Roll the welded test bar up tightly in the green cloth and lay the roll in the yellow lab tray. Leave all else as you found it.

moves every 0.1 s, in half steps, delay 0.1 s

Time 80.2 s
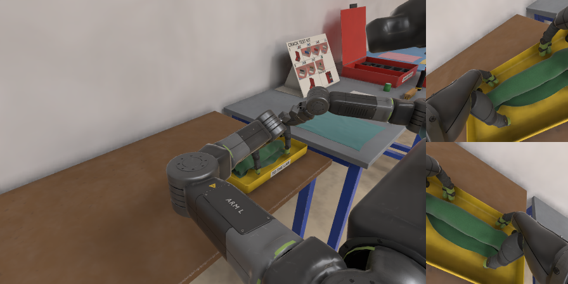C529 R557626471488599489433500574085t515497625i524597625m507597626r490540566l478539559e653581431 L527628443511599510568500427084t515503624i524403625m506403625r490460566l478461560e490578355

hold
hold
R496490503t500504500i500494500m500495500 L499484504502500500500t500494500i500507500m500505500
R493480507498500502500t500510500i500488500m500490500 L500474510504500497500t500488500i500513500m500511500
R490474510497498505500t500510500i500488500m500489500 L499470518505500495500t500488500i500513500m500512500
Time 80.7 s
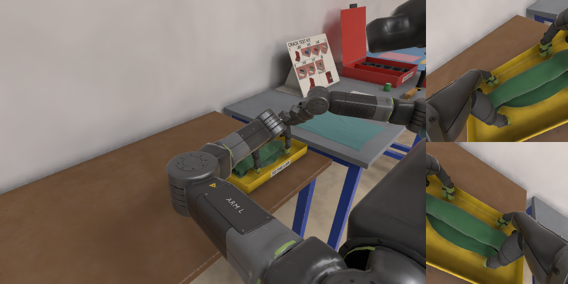C529 R557626471488599489433500574080t515499625i524593625m507594626r490540566l478539559e653581431 L527626444512599511568500426078t515500624i523407625m506406625r490460566l478461560e490578355

R490478510495500505500t500510500i500488500m500489500 L499478518t500488500i500513500m500512500
R489492506t500509500i500495500m500489500 L499492514504498497500t500496500i500506500m500506500
R492506503498500502500t500509500i500495500m500495500 L499506508t500496500i500505500m500505500
R496520499t500498500i500499500 L500520502t500497500m500504500
